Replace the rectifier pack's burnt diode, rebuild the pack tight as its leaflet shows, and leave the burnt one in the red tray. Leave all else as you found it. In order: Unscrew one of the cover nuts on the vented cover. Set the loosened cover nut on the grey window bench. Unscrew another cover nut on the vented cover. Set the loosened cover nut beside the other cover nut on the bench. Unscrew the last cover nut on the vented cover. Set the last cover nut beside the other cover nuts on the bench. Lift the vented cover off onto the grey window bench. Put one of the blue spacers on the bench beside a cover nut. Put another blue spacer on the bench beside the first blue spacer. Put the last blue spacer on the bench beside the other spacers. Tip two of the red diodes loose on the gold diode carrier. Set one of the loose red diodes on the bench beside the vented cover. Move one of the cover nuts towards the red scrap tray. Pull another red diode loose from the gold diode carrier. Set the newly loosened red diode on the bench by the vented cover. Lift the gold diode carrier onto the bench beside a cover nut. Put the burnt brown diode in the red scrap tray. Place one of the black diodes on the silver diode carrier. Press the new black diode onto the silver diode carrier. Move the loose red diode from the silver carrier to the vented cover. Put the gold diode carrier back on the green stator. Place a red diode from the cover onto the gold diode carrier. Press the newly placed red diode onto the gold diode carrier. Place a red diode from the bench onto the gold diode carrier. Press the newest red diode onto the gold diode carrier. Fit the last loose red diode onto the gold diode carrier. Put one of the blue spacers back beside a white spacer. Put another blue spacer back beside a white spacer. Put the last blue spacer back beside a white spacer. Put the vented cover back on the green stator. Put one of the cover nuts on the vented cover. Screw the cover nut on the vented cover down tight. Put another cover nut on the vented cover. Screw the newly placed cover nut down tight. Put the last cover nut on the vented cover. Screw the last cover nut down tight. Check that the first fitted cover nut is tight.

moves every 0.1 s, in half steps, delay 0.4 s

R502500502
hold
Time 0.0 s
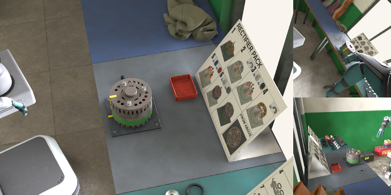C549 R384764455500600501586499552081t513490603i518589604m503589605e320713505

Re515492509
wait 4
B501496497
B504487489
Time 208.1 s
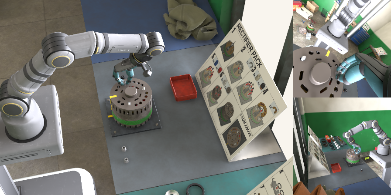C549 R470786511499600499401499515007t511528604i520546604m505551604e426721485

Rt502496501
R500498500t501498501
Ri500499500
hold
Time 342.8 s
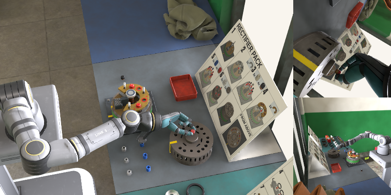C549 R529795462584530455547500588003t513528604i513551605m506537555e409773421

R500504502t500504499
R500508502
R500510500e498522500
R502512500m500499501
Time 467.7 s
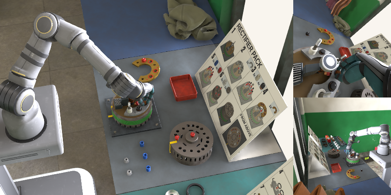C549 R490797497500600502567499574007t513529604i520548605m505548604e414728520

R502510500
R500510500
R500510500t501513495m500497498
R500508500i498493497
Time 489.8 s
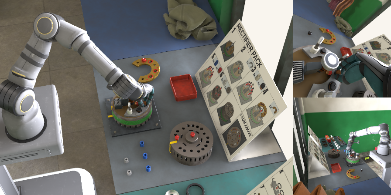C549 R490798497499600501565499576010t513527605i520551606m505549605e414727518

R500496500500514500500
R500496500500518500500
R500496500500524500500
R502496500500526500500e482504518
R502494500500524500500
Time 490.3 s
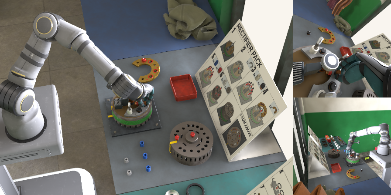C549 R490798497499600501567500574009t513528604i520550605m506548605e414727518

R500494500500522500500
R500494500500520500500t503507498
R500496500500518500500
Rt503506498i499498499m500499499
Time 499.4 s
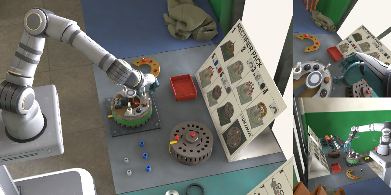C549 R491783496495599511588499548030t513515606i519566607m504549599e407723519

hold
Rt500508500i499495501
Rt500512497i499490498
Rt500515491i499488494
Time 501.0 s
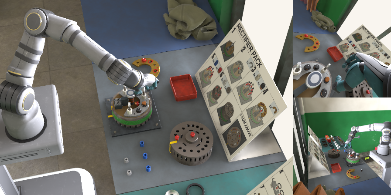C549 R491783496495599511587499548017t514518590i514559592m505537563e407723519

Rt500501500i500499500
Rt500501500i500498500
Rt500501500i500501500
Rt500501500
hold
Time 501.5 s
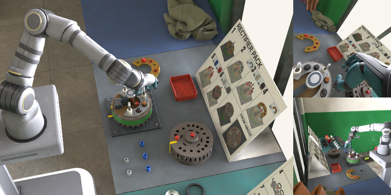C549 R491783496495599511587499548013t514521590i514556591m505537562e407723519

hold
R500508498500502500500
R498518498
R496530498e505510510
R496538498500502500500
R498540500
R496540500500502500500
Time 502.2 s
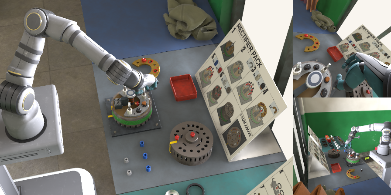C549 R491784496495599511588499548012t514522590i514556591m505537562e407723519

R496536500
R496534502
R496532502
R498530500
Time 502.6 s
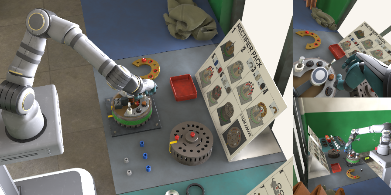C549 R490791496495599511588499547012t514522590i514556591m505537562e409725520

R500524498
R500520500
R500514500
R502512500
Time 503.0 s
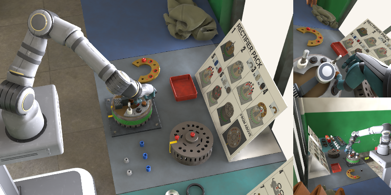C549 R489798497495599511588499547012t514522590i514556591m505537562e410726521

hold
hold
hold
R500502498
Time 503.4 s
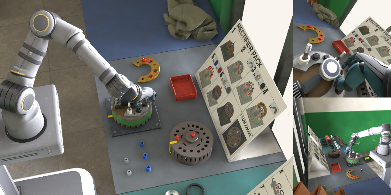C549 R489801497495599511588499547012t514522590i514556591m505537562e410727521

R500504498
R500508498
R500508498
R500508498
hold
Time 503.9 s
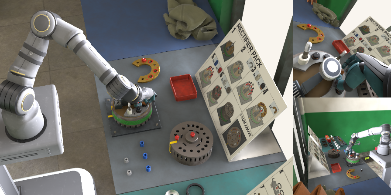C549 R490802497495599511588499547012t514522590i514556591m505537562e411727521

hold
Rt500502501i500498501
Rt500504501i500496501
hold
Rt500504500i501495500
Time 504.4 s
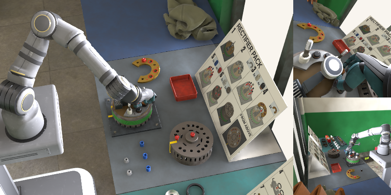C549 R489802497495599511588499547012t515522590i515556591m505537562e411727521

Ri501495500
Ri501495500
Rt500498500i500499500
Rt500502498i500497498m500500499
Rt500505498i501495497m500500497
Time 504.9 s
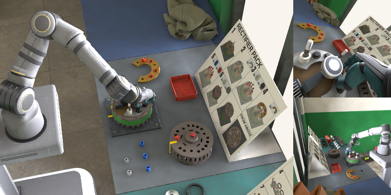C549 R489802497496599511589499547007t515525590i515552592m505537562e411727521

Rt500506498i501494497
Rt500507498i501493498m500500497
Rm500500497
Rt500507497i501493497
R500502498502500496500t500508497i501492496m500500497
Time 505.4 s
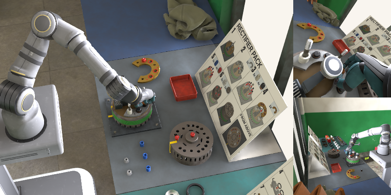C549 R490803497495599511588499547004t515526589i516550591m505537560e411727521

R500502498505502491500t501509497
R500502498509502485500m500500498
R498500498510502483500t501508497i502491496m500500498
R498500498510502481500
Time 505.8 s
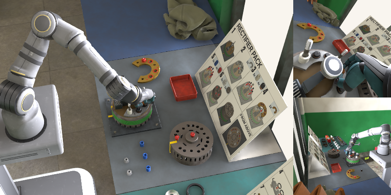C549 R490803497496599511588499547004t515527589i515549591m505537557e411727521

R498500498510502481500
R500498498510502483500
R500498498509502485500
R500498498509502485500
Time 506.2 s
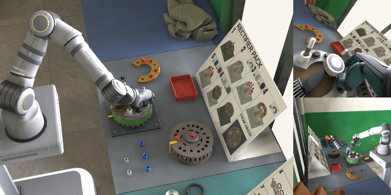C549 R490802497505599516588488545003t515528589i515550592m505537554e410726520

R500498498509502485500
R500498498509502485500
R500498498507500487500
hold
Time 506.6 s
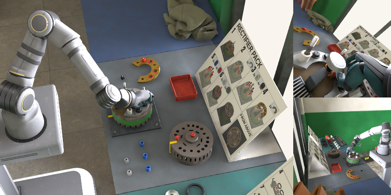C549 R490802497515597521587477543003t515528589i516550592m505537554e410724519

hold
hold
R500498500500500502500t501506498m500501499
R500496500498500504500t501505499i501492495
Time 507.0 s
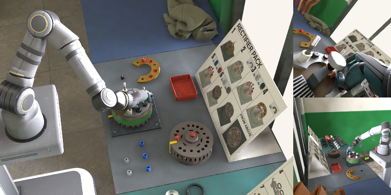C549 R490801497524594525585468541003t515528589i516549592m505537554e410723518

R502490500497500508500i500493495
R502486498495498511500t500503499i500494496
R502482500493498515500t500502499i499497498
R504480498490498517500t500501499i500498499m500499502
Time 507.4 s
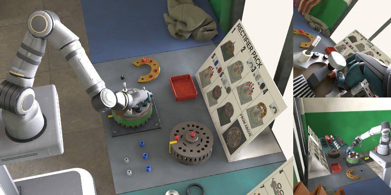C549 R490801497523594525585468541003t515528589i516549592m505538553e410723518

R506476499490498519500t500502499m500499503
R506476497490498517500m500499503
R506484495493498513500m500500502
hold
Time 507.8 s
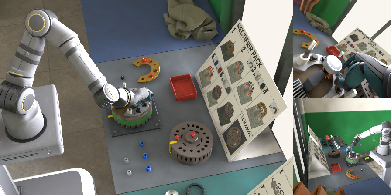C549 R490798496514597521587478543005t515526590i515549591m505538553e408722518

hold
R500500500
hold
R502496500
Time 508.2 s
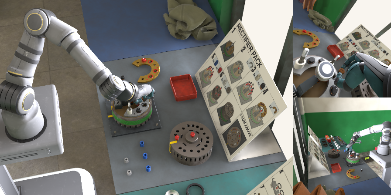C549 R490795496506598516588487545005t515526590i515549591m505537556e407723518

R512486495498498502500
R525472493496492502500
R546458495490486505500
R563452504489478507500
R573468525486474505500
R575490543488472503500
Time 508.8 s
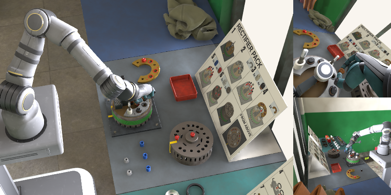C549 R491794496505599516588488546005t515526590i515549591m505537556e408723518

R569510563490472499500t500503499m500500501
R562518574492472499500t500504499
R554522579494472497500i500496499m500500499
R552526579496472496500
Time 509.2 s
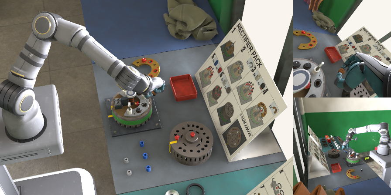C549 R501787497500600510582495557005t515526590i515549591m505537556e415725516

R552532577498470496500t501505499i501495498m500500498
R554540573500468498500m500500498
R551554563500466498500t500505498
R546566554502468498500t500505498m500501498
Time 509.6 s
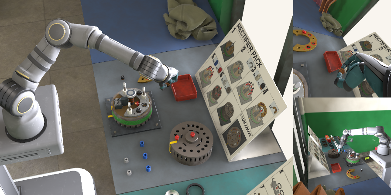C549 R512789509498600503571499571005t515526590i515549591m505537557e424733515

R534570539502474498500
R523568526502482498500
R511556513502490498500
R505544506
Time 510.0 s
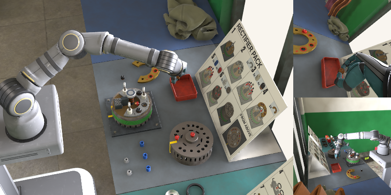C549 R522796523498600501555500584004t515526591i515549592m505537554e433744512

R500536502t500503499i500497499m500499501
R500536498m500499502
R500530500m500499503
R500522500m500500503
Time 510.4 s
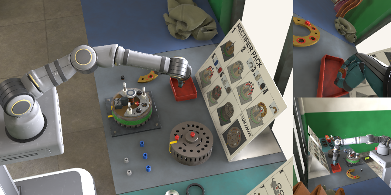C549 R527809529499600501543500590004t515527591i515549592m505538553e440755507

hold
hold
R500500498
hold
